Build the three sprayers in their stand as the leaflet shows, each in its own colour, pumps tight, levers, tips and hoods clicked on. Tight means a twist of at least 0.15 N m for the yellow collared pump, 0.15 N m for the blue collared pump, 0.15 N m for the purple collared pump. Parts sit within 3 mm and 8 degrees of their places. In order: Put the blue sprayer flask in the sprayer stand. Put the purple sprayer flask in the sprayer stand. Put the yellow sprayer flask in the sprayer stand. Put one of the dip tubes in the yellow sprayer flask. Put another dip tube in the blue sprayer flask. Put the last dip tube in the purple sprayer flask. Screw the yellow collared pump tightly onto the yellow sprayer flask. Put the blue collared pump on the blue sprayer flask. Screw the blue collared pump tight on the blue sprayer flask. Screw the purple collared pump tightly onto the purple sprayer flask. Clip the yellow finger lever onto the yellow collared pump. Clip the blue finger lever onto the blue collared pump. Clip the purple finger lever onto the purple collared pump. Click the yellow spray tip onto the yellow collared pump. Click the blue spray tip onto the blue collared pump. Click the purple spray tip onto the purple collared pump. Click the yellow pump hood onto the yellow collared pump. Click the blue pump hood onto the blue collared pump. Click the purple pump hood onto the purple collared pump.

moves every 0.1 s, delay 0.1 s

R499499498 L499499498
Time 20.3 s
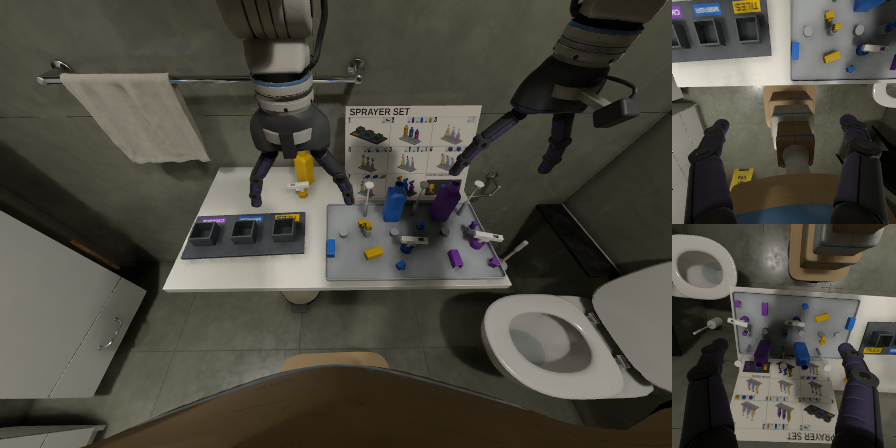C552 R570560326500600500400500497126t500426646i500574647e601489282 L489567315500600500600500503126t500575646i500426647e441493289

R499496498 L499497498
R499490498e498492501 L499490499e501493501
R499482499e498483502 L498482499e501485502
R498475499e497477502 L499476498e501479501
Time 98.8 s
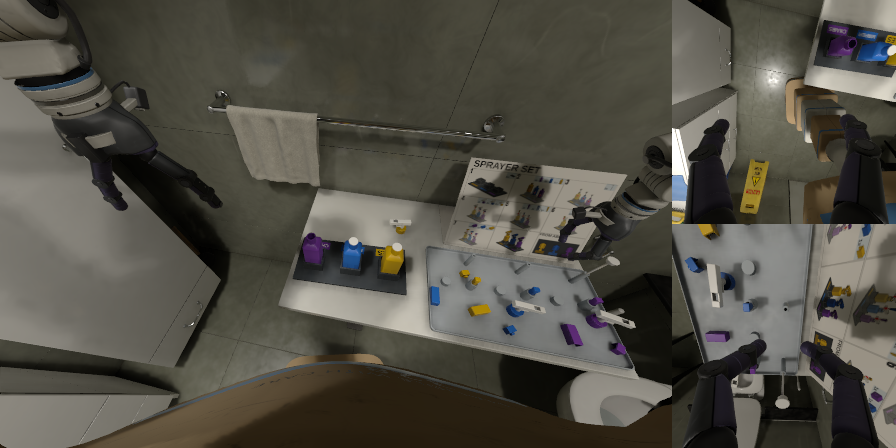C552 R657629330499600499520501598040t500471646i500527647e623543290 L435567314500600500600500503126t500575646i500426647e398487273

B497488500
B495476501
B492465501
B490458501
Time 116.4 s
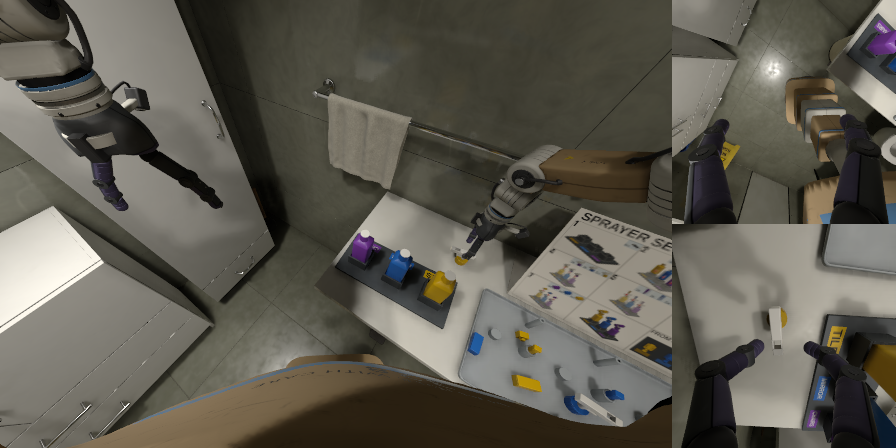C552 R606650343499600500451499413046t500468646i500531647e611547299 L436567314500600500600500503126t500575646i500426647e398487273

R506501499501496499500
hold
hold
hold
hold
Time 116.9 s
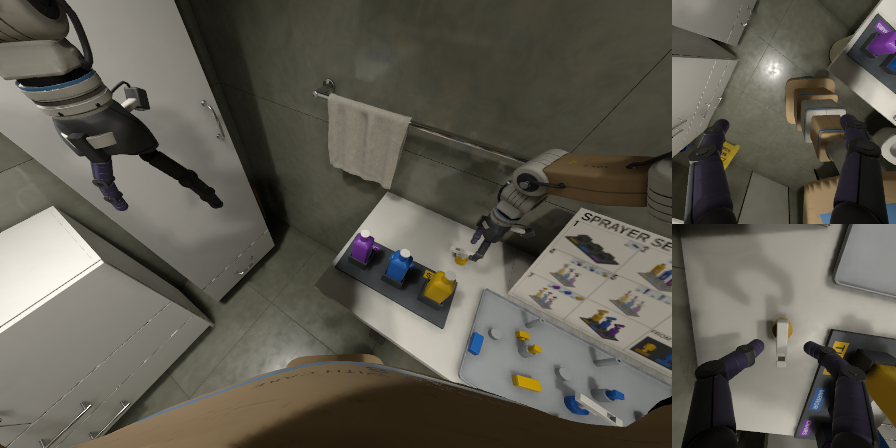C552 R609651343500600500456500410046t500468646i500531647e612548298 L436567314500600500600500503126t500575646i500426647e398487273

hold
R497497499
R496497499
hold
hold
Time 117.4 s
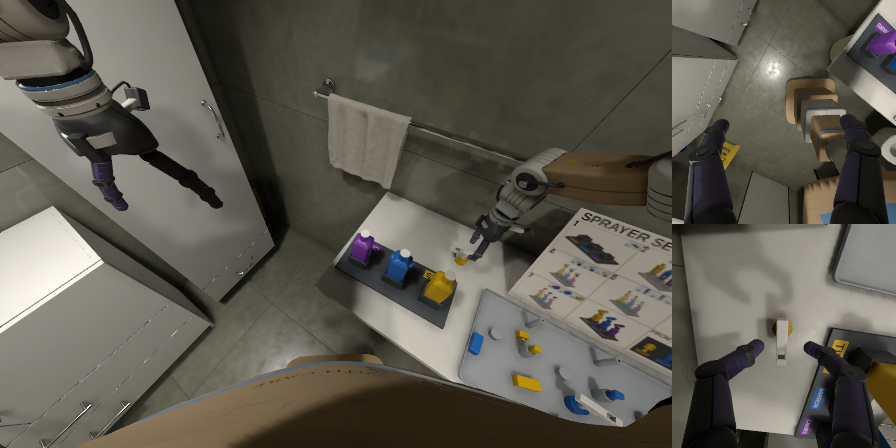C552 R608651343500600500456500410046t500468646i500531647e612548298 L436567314500600500600500503126t500575646i500426647e398487273

R499500499
R498507500
R497514500
R497519500
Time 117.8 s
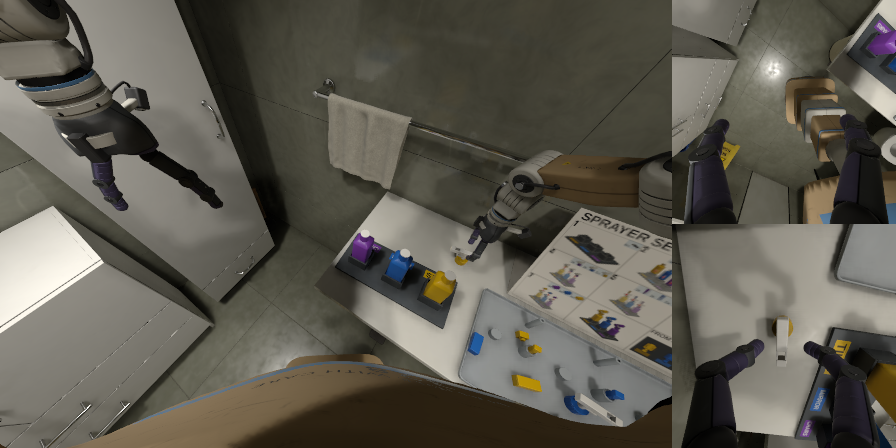C552 R608653344500600500456500410046t500468646i500531647e611549299 L436567314500600500600500503126t500575646i500426647e398487273

R498522500
R499523498
R500523498
R499520499
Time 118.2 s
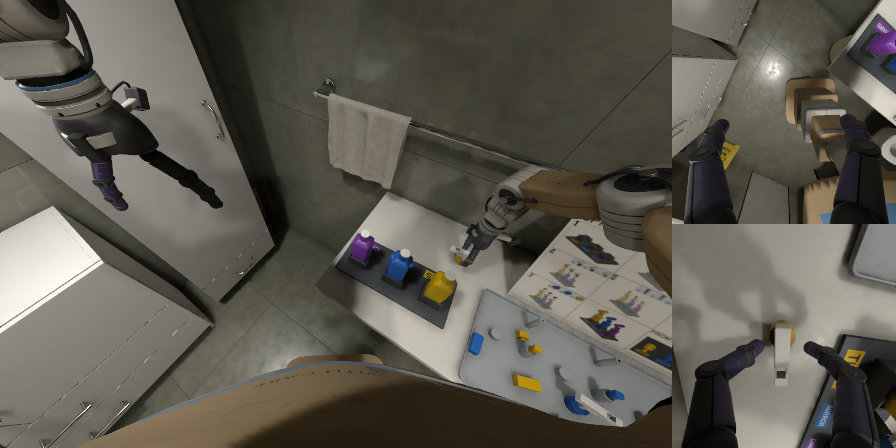C552 R607663344500600500456499410046t500468646i500531647e606557300 L436567314500600500600500503126t500575646i500426647e398487273

R499515499
R499507498
hold
hold
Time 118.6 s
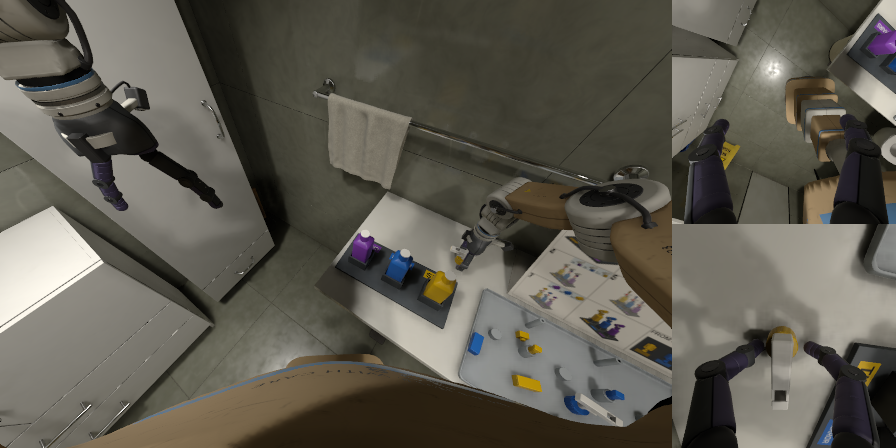C552 R607669344500600500456500410046t500468646i500531647e601563300 L436567314500600500600500503126t500575646i500426647e398487273

Rt500505500i500494500
hold
Rt500505500i500494500
Rt500505500i500494500
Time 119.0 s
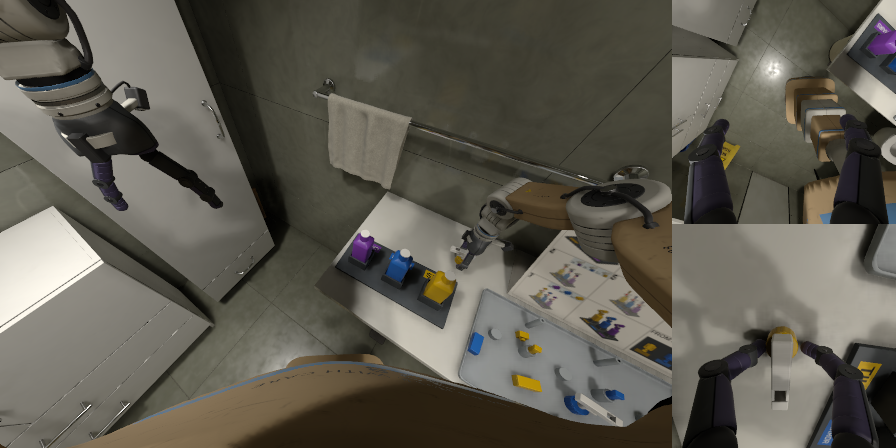C552 R607669344500600500456500410037t500473646i500527647e601563300 L436567314500600500600500503126t500575646i500426647e398487273

Rt500506500i500494500
Rt500506500i500494500
Rt500503499i500494498
Rt500508497i500487495
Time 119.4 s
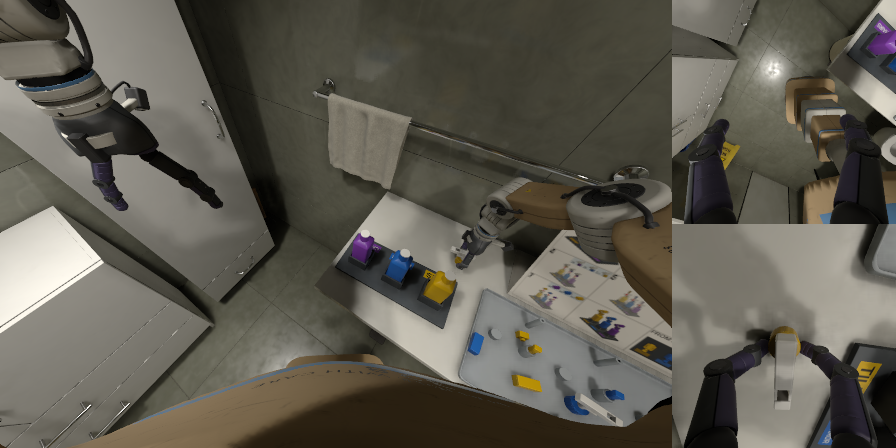C552 R607669344500600500456500410030t500477647i500523648e601563300 L436567314500600500600500503126t500575646i500426647e398487273

Rt500512495i500480492
Rt500514495i500480492
Rt500514495i500480493
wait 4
R500498498
hold
hold
hold
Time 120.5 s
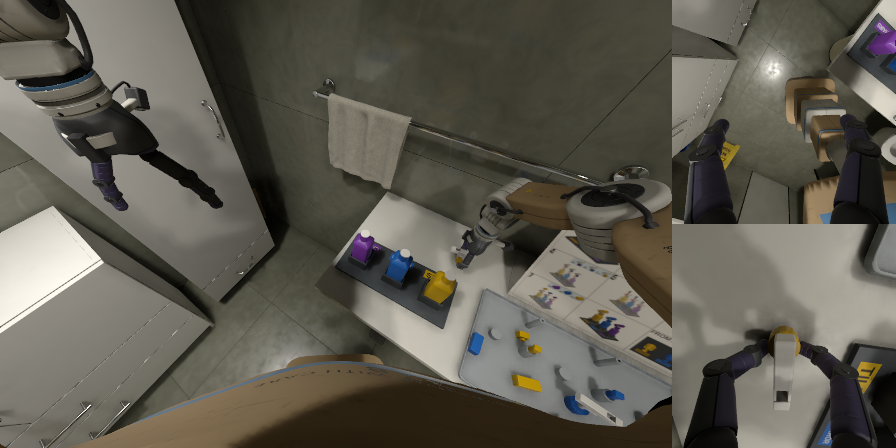C552 R607669344500600500456500410028t500477646i500522646e601563300 L436567314500600500600500503126t500575646i500426647e398487273

R498488498500501500500
R494477499500504500500
R483469500500510500500
R471466501500516500500
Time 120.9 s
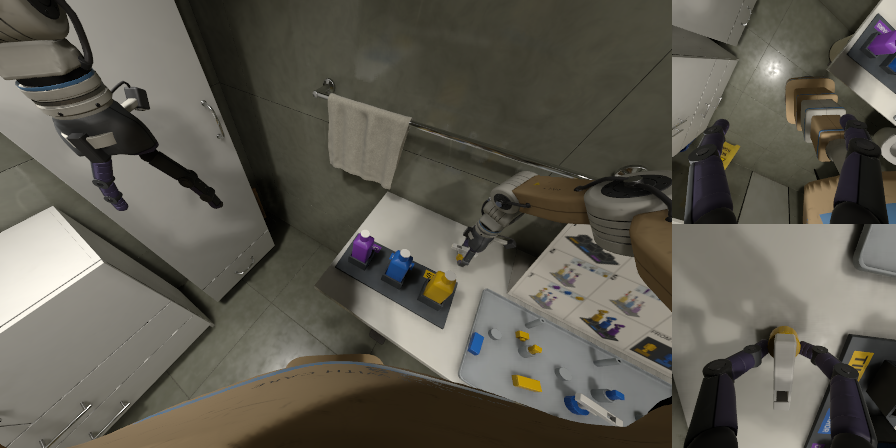C552 R606664344500600500452500412028t500477646i500522646e604559300 L436567314500600500600500503126t500575646i500426647e398487273

R463464502499522500500
R457461504499525500500
R455459504499527500500
R454460503499527500500
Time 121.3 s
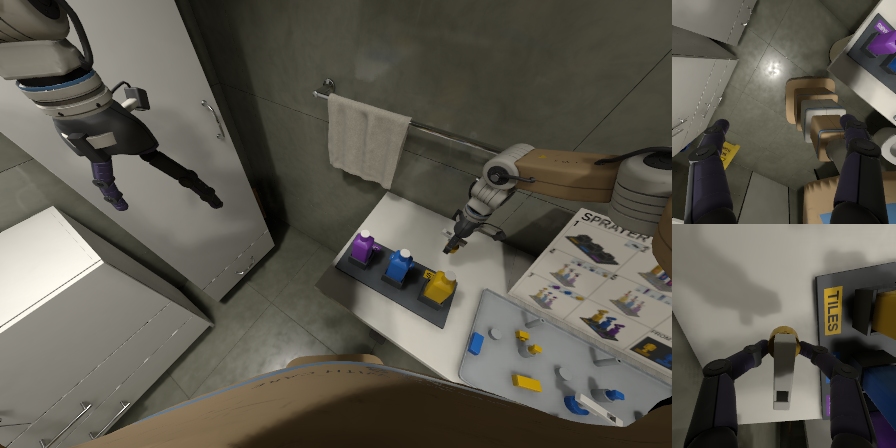C552 R590648346500600501427501432028t500477646i500522646e605550301 L436567314500600500600500503126t500575646i500426647e398487273

R455460503499527501500
R456461503499526501500e475479512
R461465503499523500500e471475513
R466470502499520500500e473476511
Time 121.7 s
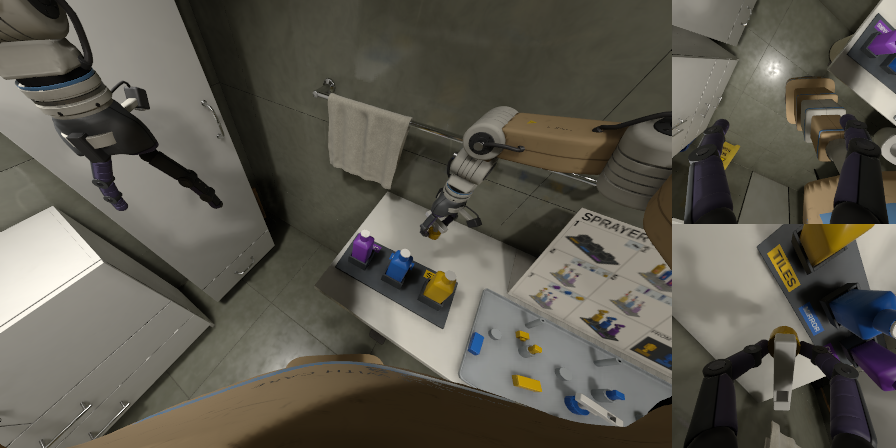C552 R571632348500600501407500464028t500477646i500522646e599543305 L436567314500600500600500503126t500575646i500426647e399487273

R473477501500516500500e478480507
R482484500500511500500e482487504
R492491499e488493502
Re495499501
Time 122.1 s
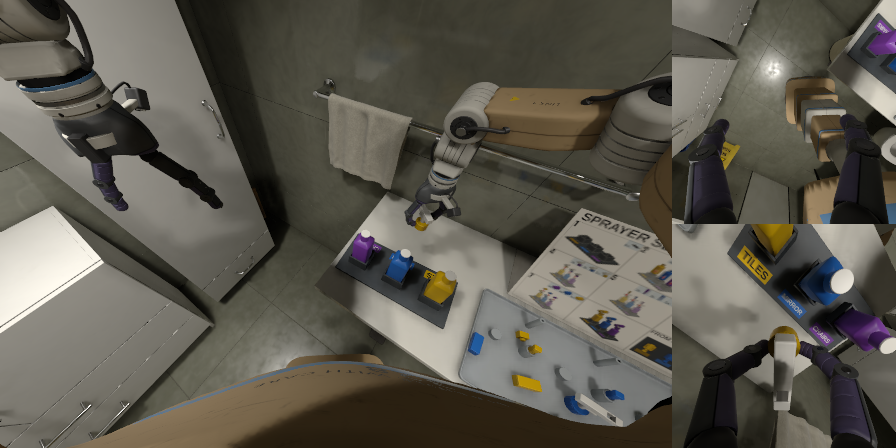C552 R562624349500600500401500485028t500477646i500522646e591534308 L436567314500600500600500503126t500575646i500426647e399487273

hold
hold
hold
R500498499500501500500
B499502496
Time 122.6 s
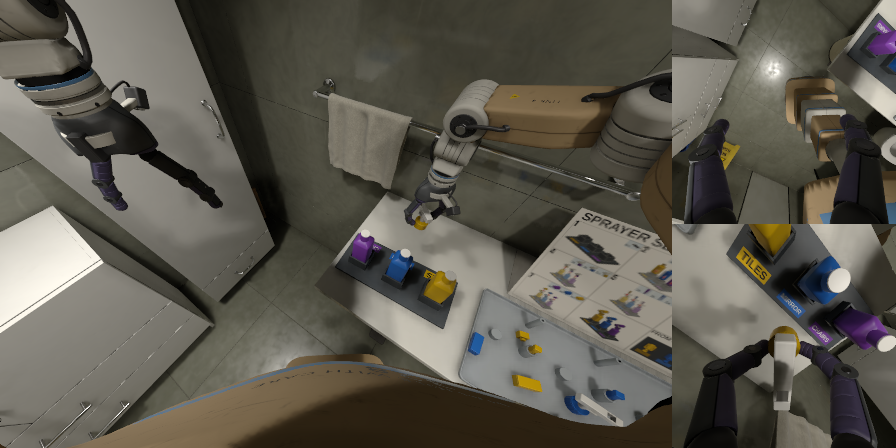C552 R561624349500600500401500484028t500477646i500522646e590533308 L436567314500600500600500503126t500575646i500426647e399487273

R500499498 B494508483
B488516466
B482523450
B479527439
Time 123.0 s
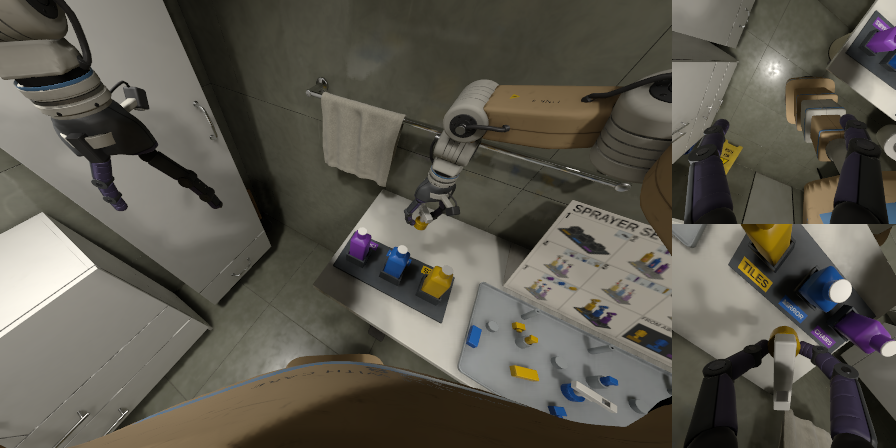C552 R561624349500600500401500485028t500477646i500522646e590533307 L435567313500600500600500503126t500575646i500426647e398487271

B478528436
B479528438
B482524447
B486519459
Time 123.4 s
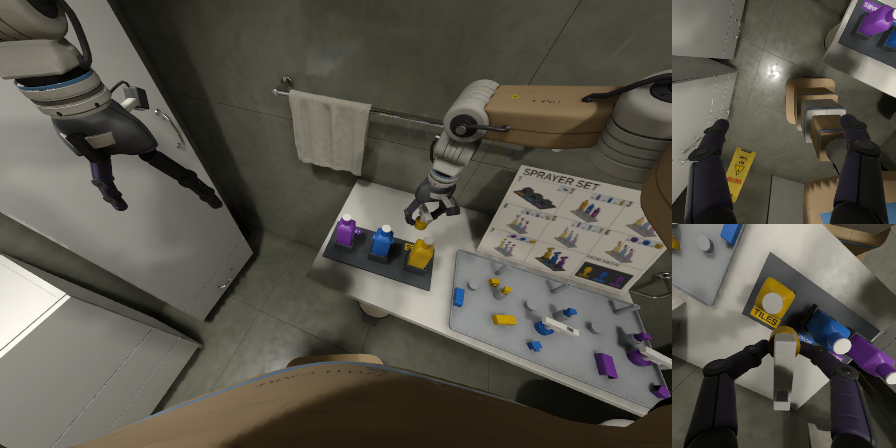C552 R561623350500600500401500485028t500477646i500522646e590534309 L436567314500600500600500503126t500575646i500426647e399487274

B492510478
hold
hold
hold
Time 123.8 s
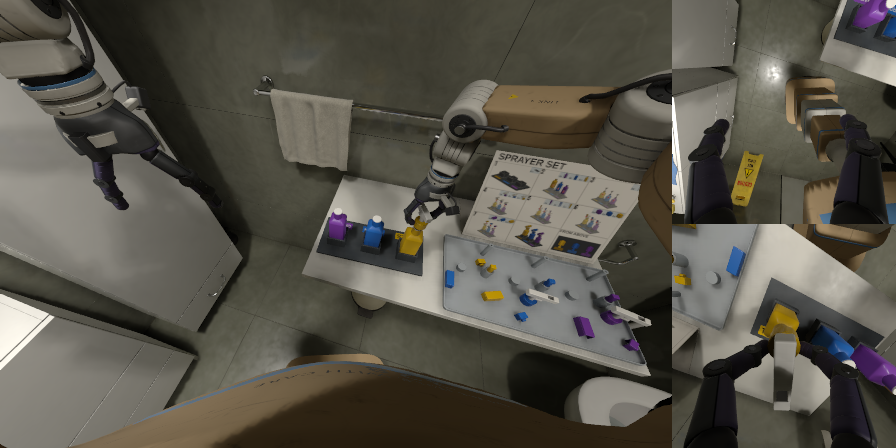C552 R562624350500600500401500485028t500477646i500522646e591534309 L436567315500600500600500503126t500575646i500426647e400487274

hold
hold
hold
hold
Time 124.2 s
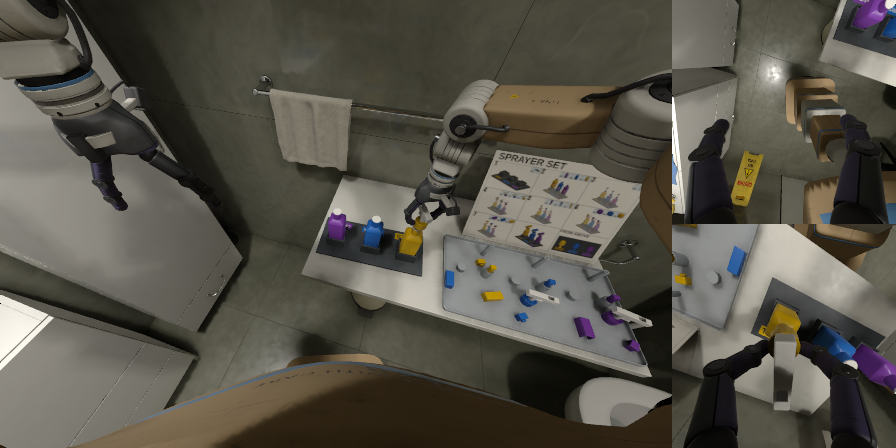C552 R561624349500600500401500485028t500477646i500522646e590534308 L436567314500600500600500503126t500575646i500426647e399487273

hold
R502499503501499500500
R502499506
R502499504501499500500
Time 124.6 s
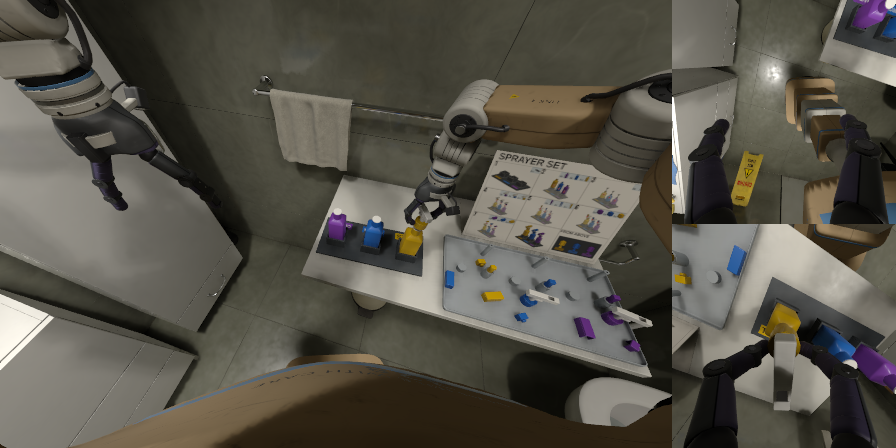C552 R562624350500600501401500485028t500477646i500522646e590534308 L436567314500600500600500503126t500575646i500426647e399487273

R501499501
hold
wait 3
R501499498
hold
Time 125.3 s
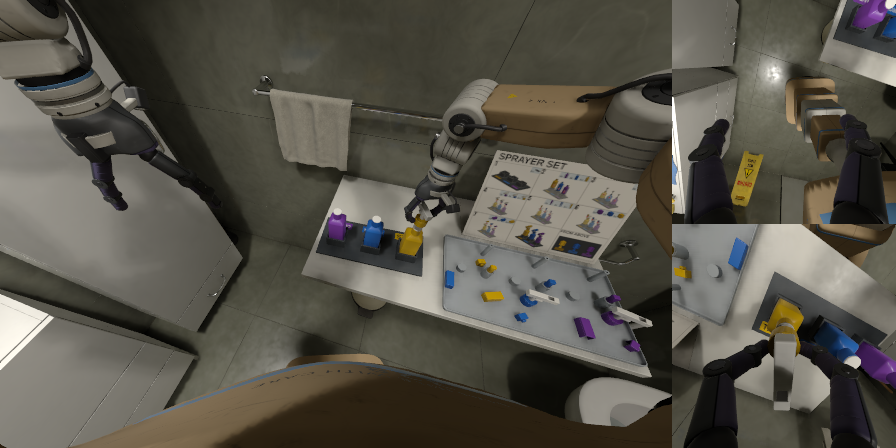C552 R562624352500600501401500484028t500477646i500522646e589534308 L436567314500600500600500503126t500575646i500426647e399487273

R501499498
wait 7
R500501497
R499503496
R499504497501500499500
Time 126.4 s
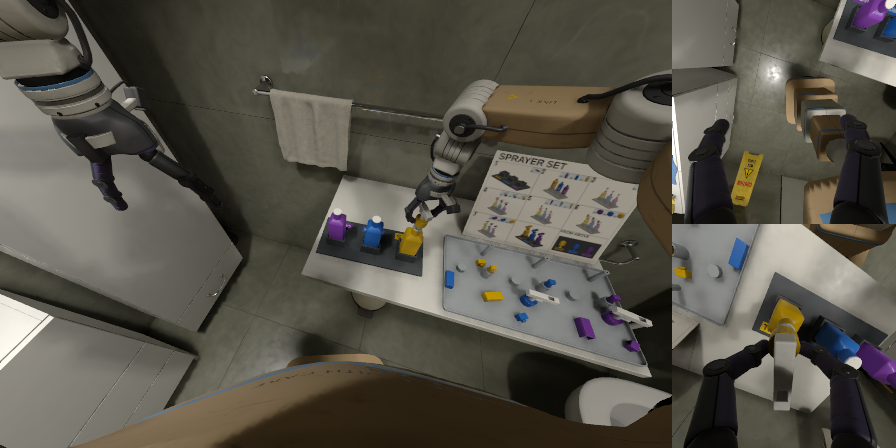C552 R562624351500600501401500484028t500477646i500522646e590534308 L436567314500600500600500503126t500575646i500426647e399487273

R499504497
R500507497
R500510498
R500511498
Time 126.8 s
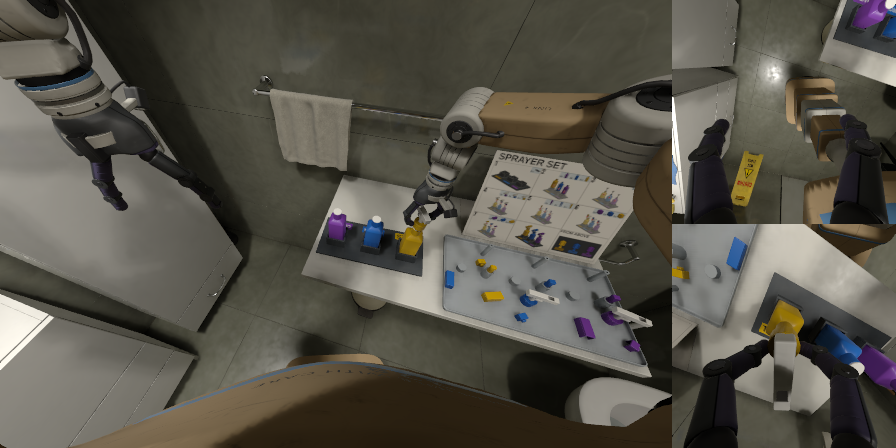C552 R562627351501600502401501484028t500477646i500522646e590536308 L436567314500600500600500503126t500575646i500426647e399487273

R500510498
R500506498
hold
hold
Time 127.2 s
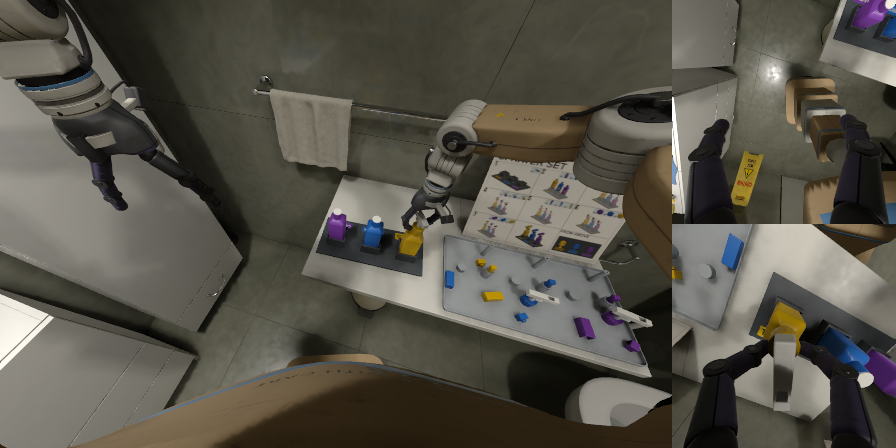C552 R562632351501600502401501484028t500477646i500522646e589538309 L436567314500600500600500503126t500575646i500426647e399487273

R502499499500522500500t500517494i500476491
R503500499500543500500t500526488i500464482
R503500497500552500500t500529486i500460478e497505501
R502499496500552500500
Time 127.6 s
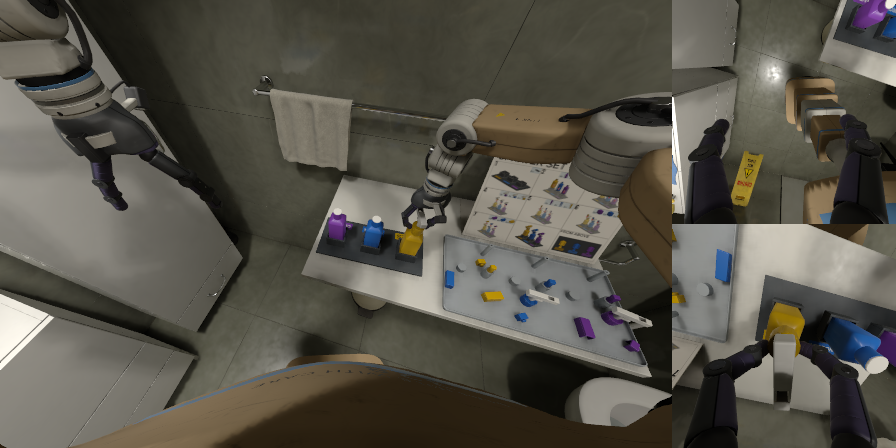C552 R562632351501600502401501515027t500478646i500521646e589540309 L436567314500600500600500503126t500575646i500426647e399487273

R502499496500552500500e496500502
R502500496500552500500e496499501
R502499496500552500500e496499502
R501499496500552500500e496500502
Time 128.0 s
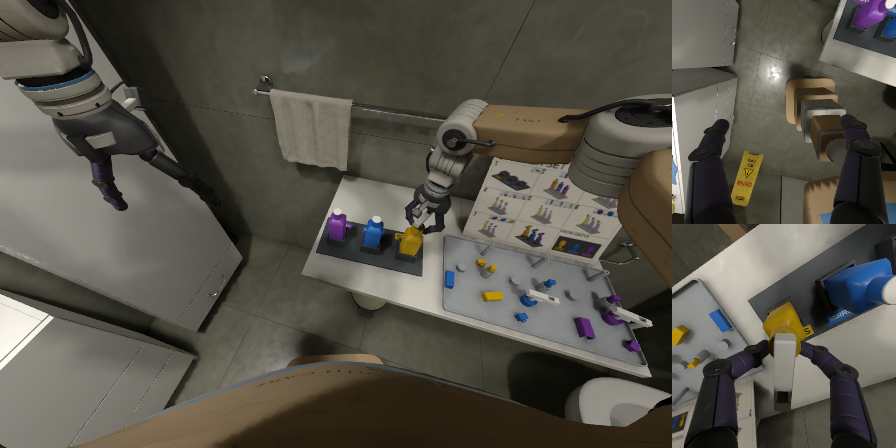C552 R563632350502600501439501579026t500479645i500522646e589540309 L436567314500600500600500503126t500575646i500426647e399487273

R501500496500552500500e496501502
R500499495500552500500e497503502
R500499495499552500500e497506501
R499500496499548500500t500521491i500468485
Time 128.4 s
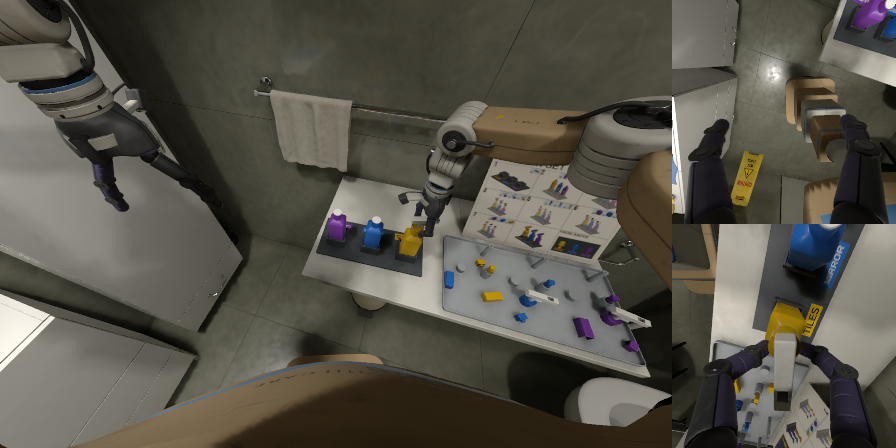C552 R563633349502600499511501599026t500479645i500522646e589541309 L436568314500600500600500503126t500575646i500426647e398487273

R500499496500531500500t500507498i500488497
R500499497500512500500t500499500i500501500
Rt500497500i500503500
Rt500496500i500504500
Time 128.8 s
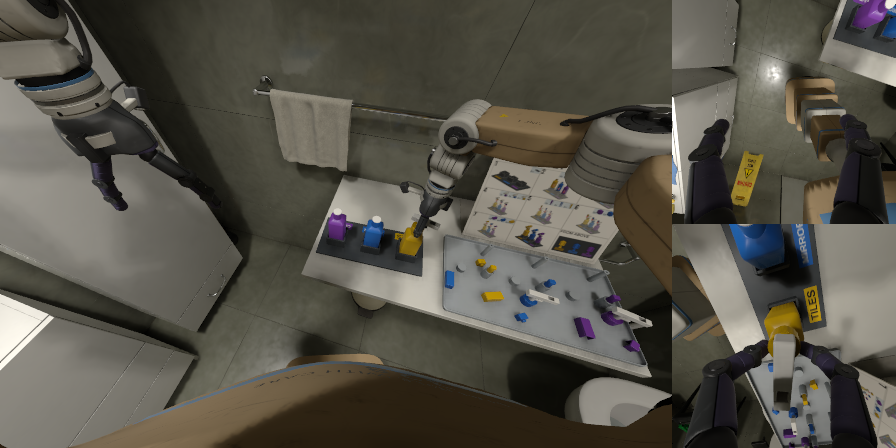C552 R563632348501600498555501584029t500477646i500523647e590542308 L436567314500600500600500503126t500575646i500426647e399487273

Rt500493500i500506500
Rt500495500
Ri500503500
R500496498
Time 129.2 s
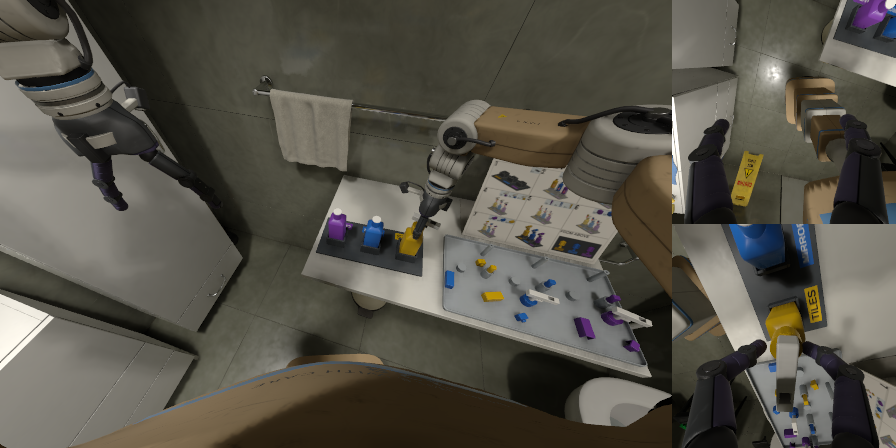C552 R563632348501600498554501584041t500471645i500529647e589543308 L436567314500600500600500503126t500575646i500426647e399487273

R500483498t500500501
R500469499501499501500e504478500
R500461498501494501500e506471499
R501464498501485501500e503469497
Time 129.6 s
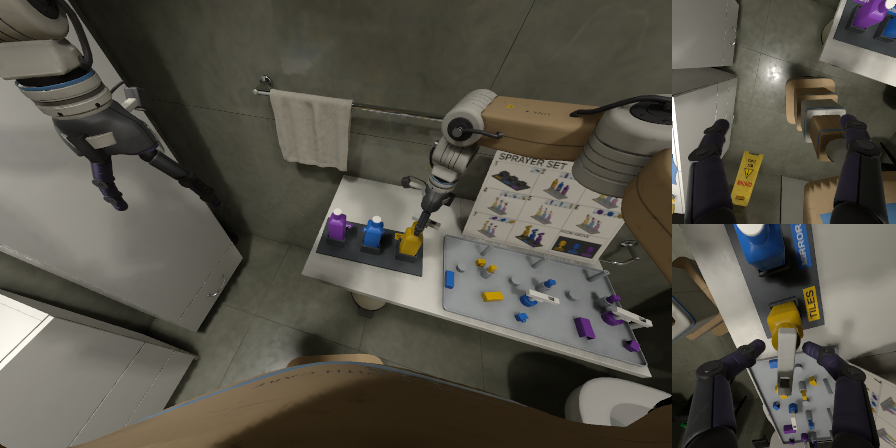C552 R563626348501600499554501584043t500470646i500530647e591538308 L436567314500600500600500503126t500575646i500426647e399487273

R501477498501467501500e497474498
R501490498500450500500
R500496499500443500500
R500498499500441500500
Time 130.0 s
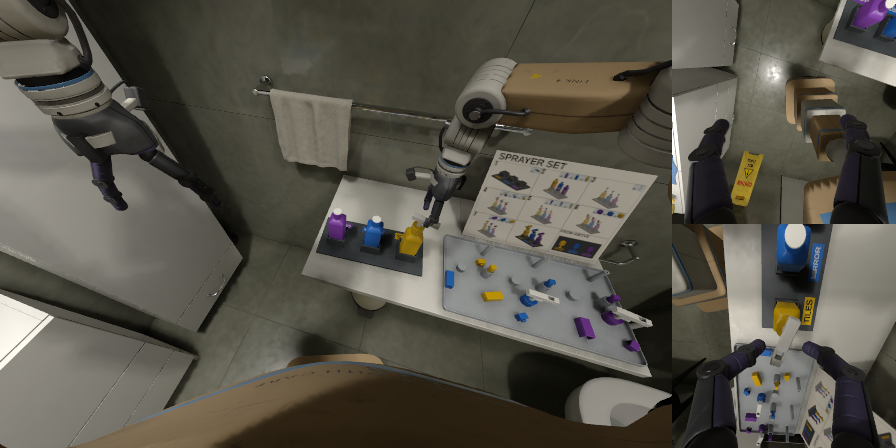C552 R563616348500600500512500599043t500470646i500530647e592527307 L436567314500600500600500503126t500575646i500426647e399487273

R500499498500442500500
R500498498500440500500
R500498498500440500500
R500498498500440500500
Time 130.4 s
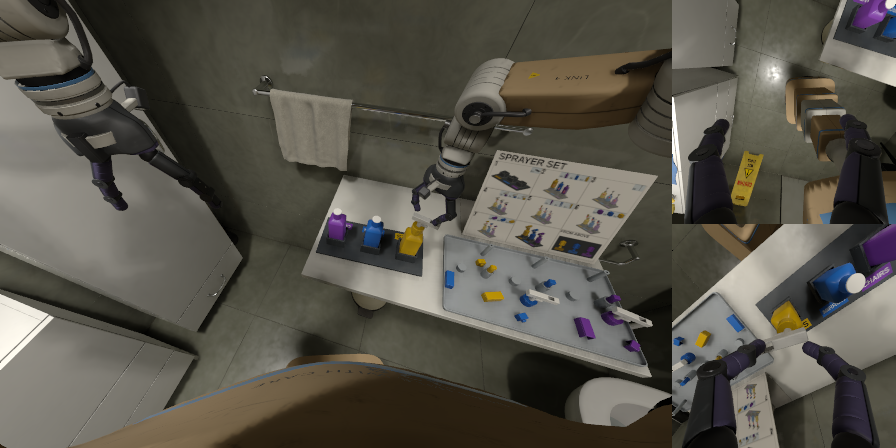C552 R563616348500600500432500573043t500470646i500530647e591524306 L436567314500600500600500503126t500575646i500426647e399487273

R500499498500441500500e495498501
R500498499500442500500e498503501
R500498499500440500500
R501498498500441500500e498502501
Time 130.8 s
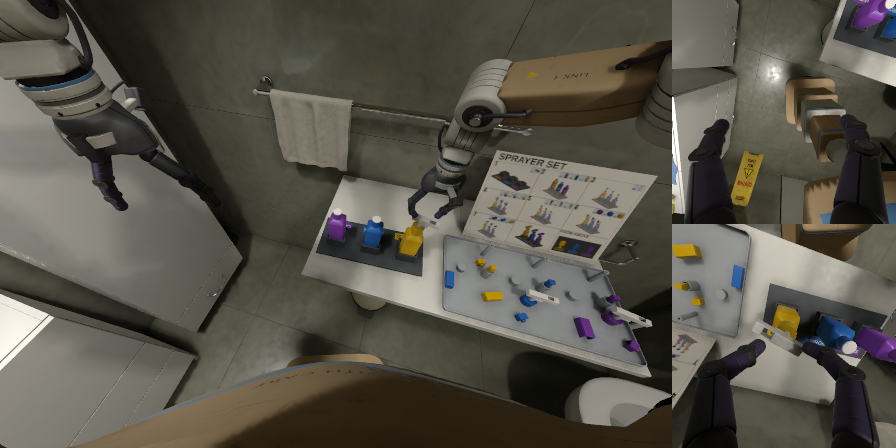C552 R563615348500600500400500494043t500470646i500530647e590522306 L436567314500600500600500503126t500575646i500426647e399487273

R501498498501441500500
R501499498501440500500e499502501
R500499499500441500500
R500499499500440500500e496503502
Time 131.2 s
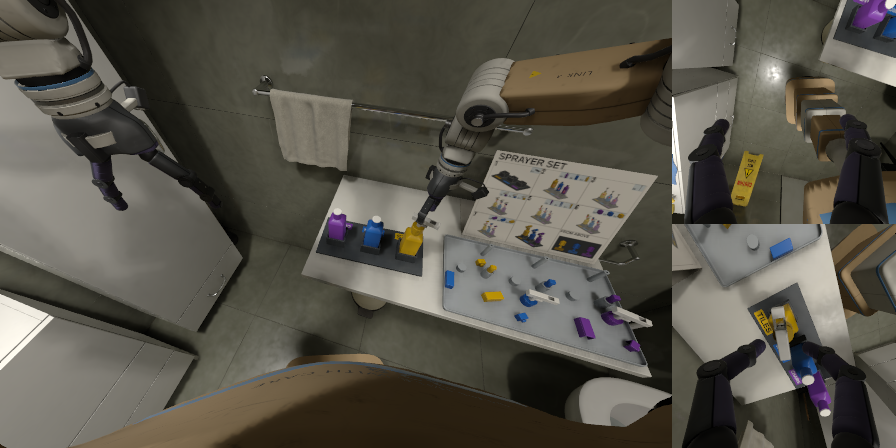C552 R563615348500600501440501420043t500470646i500530647e591521306 L436567314500600500600500503126t500575646i500426647e399487273

R500498499500441500500e499503501
R500498498500440500500
R500498498500440500500e498502501
R500498498500439500500e499504501
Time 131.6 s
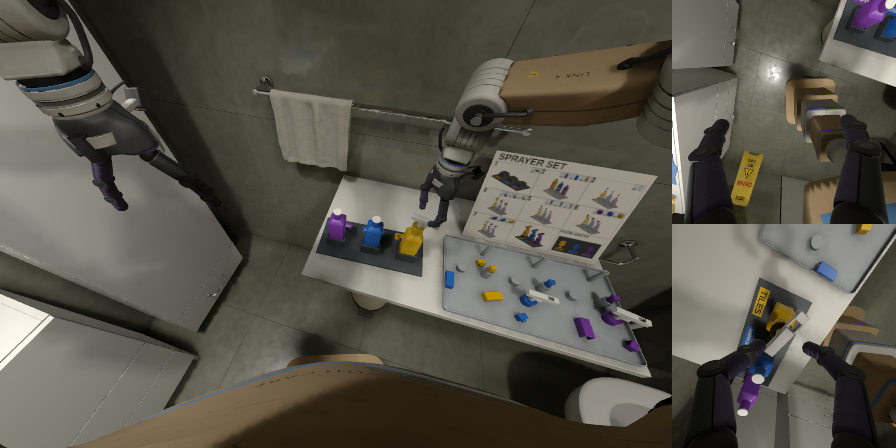C552 R563615348500600500523500403043t500470646i500530647e590521306 L436567314500600500600500503126t500575646i500426647e399487273

R501499499500440501500
R501498499500441501500e497501501
R500498498501441500500e499503501
R500499498501440500500
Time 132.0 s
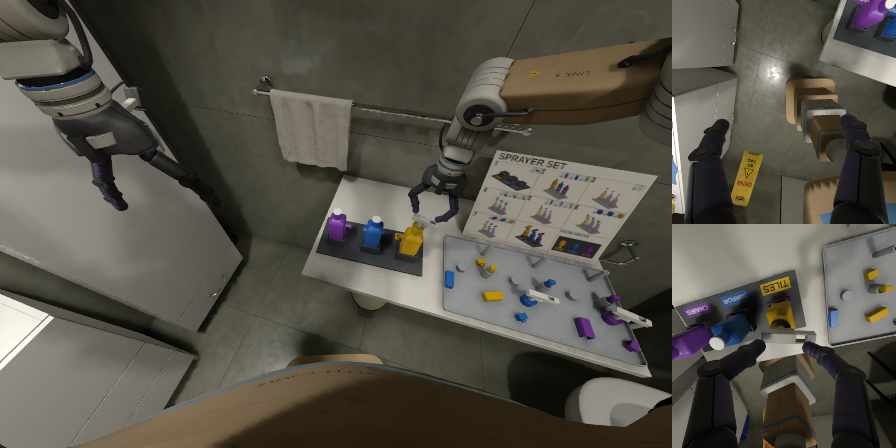C552 R563615348500600499590500456043t500470646i500530647e590521306 L436567314500600500600500503126t500575646i500426647e399487273

R500499499500440500500e496501501
R500498499500443500500
R500499498500447500500
R500499498500454500500
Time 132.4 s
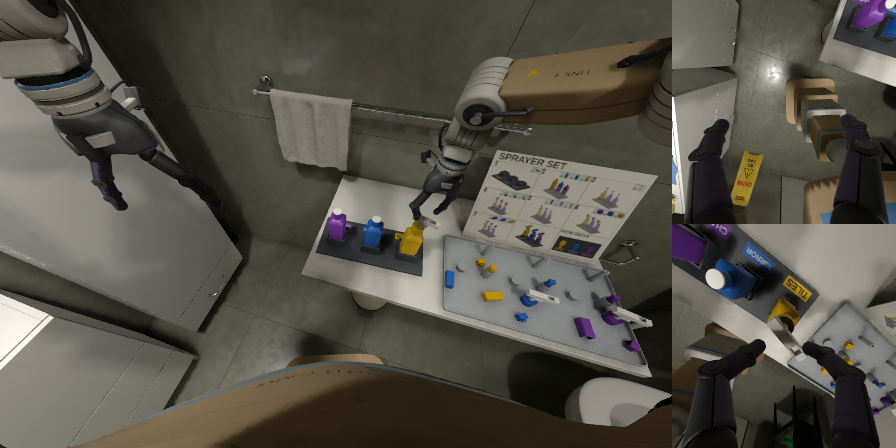C552 R563615348500600500591500541043t500470646i500530647e590521306 L436567314500600500600500503126t500575646i500426647e399487273

R500498499500472500500
hold
hold
hold
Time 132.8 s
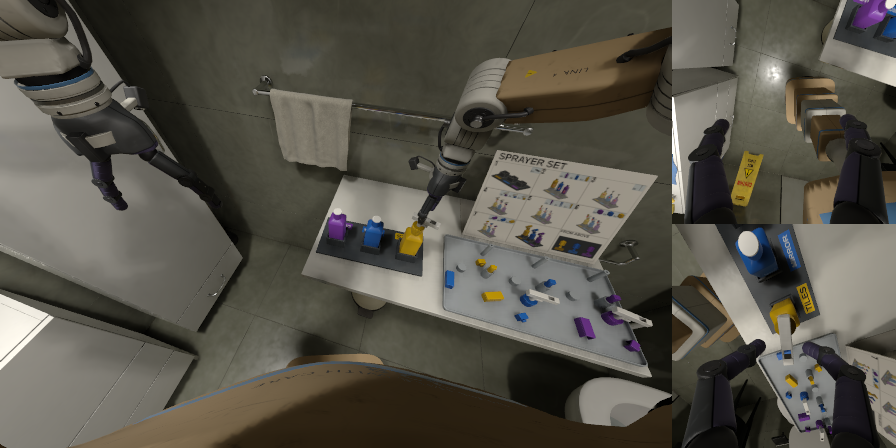C552 R563615348501600500565500576043t500470646i500530647e588519306 L436567314500600500600500503126t500575646i500426647e399487273

R500508498
R499518499
R498526500
R498529501
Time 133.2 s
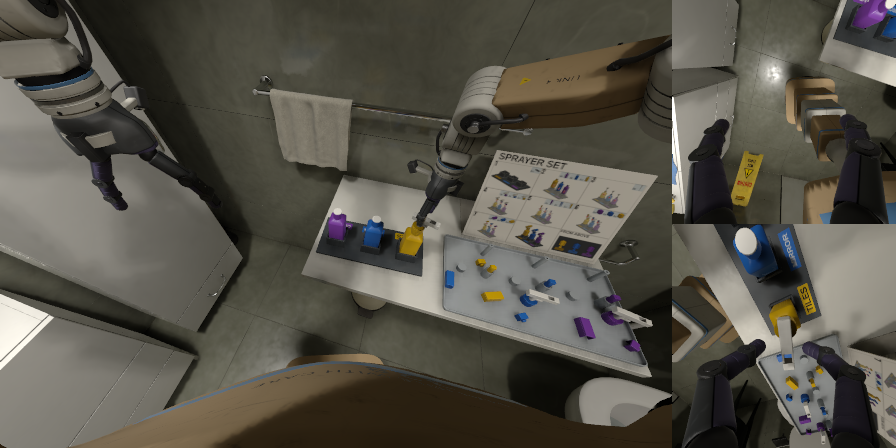C552 R563619349500600499566500575043t500470646i500530647e588521307 L436567314500600500600500503126t500575646i500426647e399487273

R499528500
R499522499t500506500i500495500
R499511499
Rt500506500i500495500
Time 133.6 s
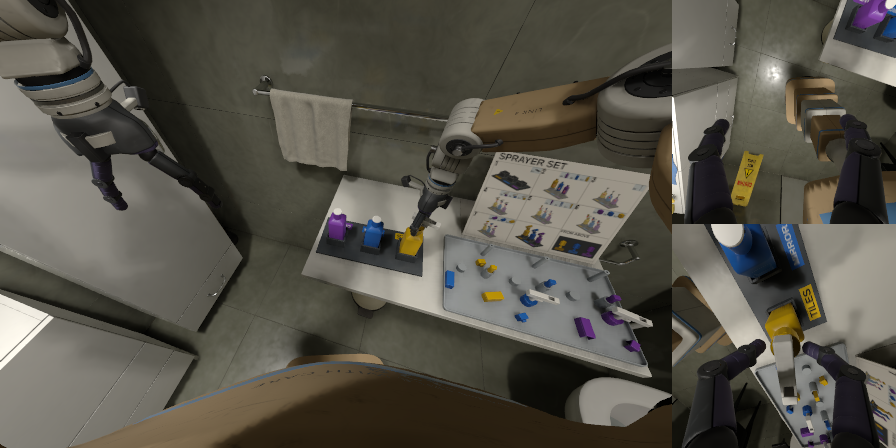C552 R562631349501600499566500575041t500471646i500529647e585529309 L436567314500600500600500503126t500575646i500426647e399487273

Rt500506500i500495500
Rt500501500i500499500
Rt500511496i500483495
Rt500521491i500468486
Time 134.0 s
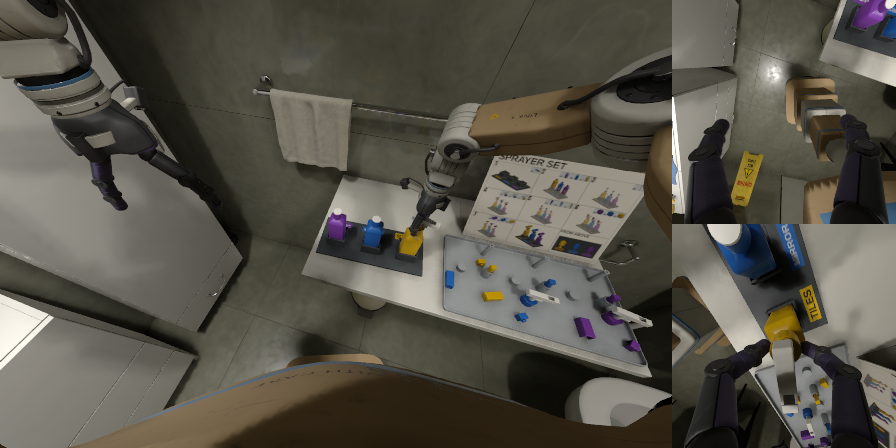C552 R562631349500600500566500575032t500477647i500526647e585530309 L436567314500600500600500503126t500575646i500426647e399487273

Rt500529486i500458478
R501499498500503501500
R501499499500524500500t500528486
R500499499500547500500
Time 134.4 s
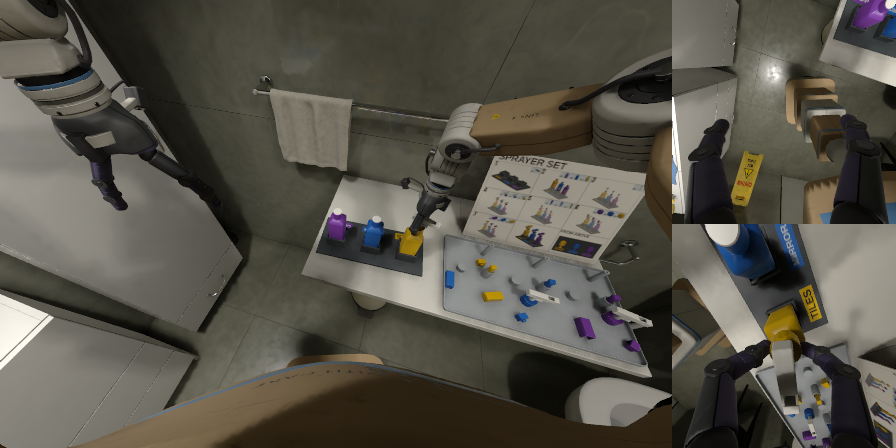C552 R562631349500600500570500571028t500479646i500524646e586530309 L436567314500600500600500503126t500575646i500426647e399487273

R500499498500557500500t500528487
R500499498500560500500
R500499498500560500500
R501499498500560500500
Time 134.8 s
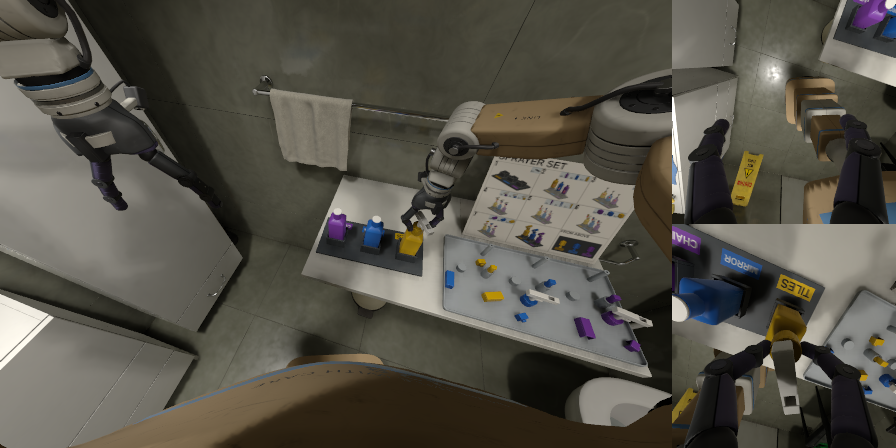C552 R562632349500600500600500497028t500479645i500524646e588535309 L436567314500600500600500503126t500575646i500426647e399487273

R501499498500561500500
R500499499500559500500
R500499498500560500500
R500499498500560499500e496505501
